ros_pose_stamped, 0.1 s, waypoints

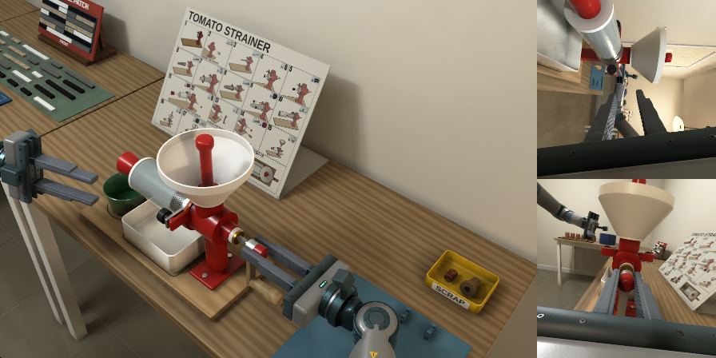R 587 -67 157, 0 100 0, 100 0 0, 25. L 448 219 224, 36 -93 -8, 21 0 98, 36. Base. Camera 93 -508 888, 58 49 -65, 65 -76 2
right_pose: {position: {x: 0.5872, y: -0.0673, z: 0.1565}, orientation: {x: -0.500, y: -0.500, z: -0.500, w: 0.501}}
right_gripper: {position: 0.0251}
left_pose: {position: {x: 0.4478, y: 0.2194, z: 0.2239}, orientation: {x: 0.705, y: 0.205, z: 0.059, w: 0.676}}
left_gripper: {position: 0.0360}
base: {forward: 0.0000, left: 0.0000, turn_left: 0.000}

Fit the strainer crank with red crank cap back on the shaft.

right_pose: {position: {x: 0.5873, y: -0.0507, z: 0.1565}, orientation: {x: -0.499, y: -0.499, z: -0.500, w: 0.501}}
right_gripper: {position: 0.0014}
left_pose: {position: {x: 0.4483, y: 0.2188, z: 0.2241}, orientation: {x: 0.705, y: 0.207, z: 0.057, w: 0.676}}
